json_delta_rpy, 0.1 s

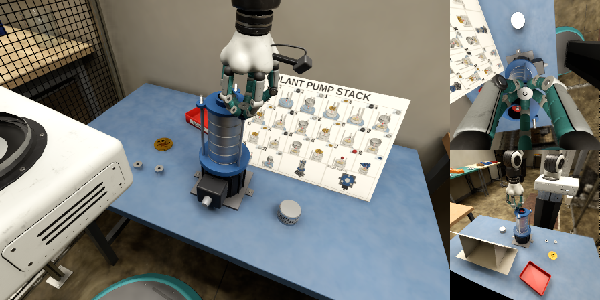R 437 -141 310, 0 0 -100, -49 87 0, 21, tips 0 -18 146, 18 -5 146, 11 15 146, -11 15 146, -17 -6 146. Base. Camera 34 -304 584, 66 33 -68, 48 -88 3

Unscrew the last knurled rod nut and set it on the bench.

{"arm": {"position": {"x": 0.6, "y": 0.8, "z": -0.2}, "rotation": {"roll": -0.1, "pitch": -0.2, "yaw": 7.8}, "grip": 0.04, "thumb": {"thumb_x": 0.0, "thumb_y": -3.3, "thumb_z": 2.8}, "index": {"index_x": 5.0, "index_y": -1.1, "index_z": 3.9}, "middle": {"middle_x": 3.4, "middle_y": 3.6, "middle_z": 3.3}, "ring": {"ring_x": -2.9, "ring_y": 3.1, "ring_z": 4.0}, "little": {"little_x": -5.0, "little_y": -1.0, "little_z": 4.0}}}
